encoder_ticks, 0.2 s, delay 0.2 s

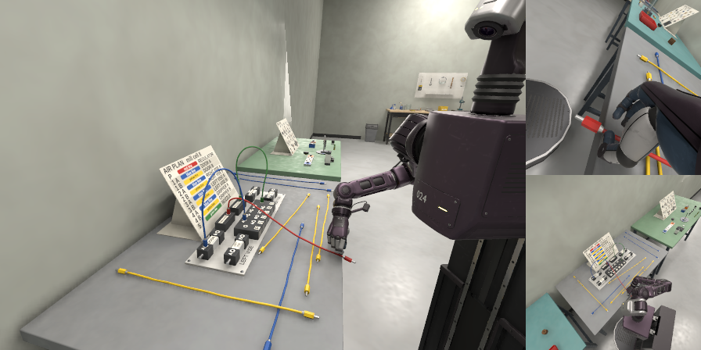R joints -56 40 28 121 86 -64 -69, 160 -287 21, -12 7 -99, 53 85 0, 10, tips 14 24 90, 14 56 92, 5 37 62, -8 33 55, -18 33 50. Torso joints 772. Base. Camera 499 452 541, -8 -95 -31, -100 8 2
1409,2500,2369,3422,3025,1318,1266,10,14,24,90,14,56,92,5,37,62,-8,33,55,-18,33,50,772,0,0,2048

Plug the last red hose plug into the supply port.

1442,2472,2328,3376,3001,1326,1231,10,14,24,90,15,56,92,5,37,63,-8,33,55,-18,33,50,772,0,0,2048
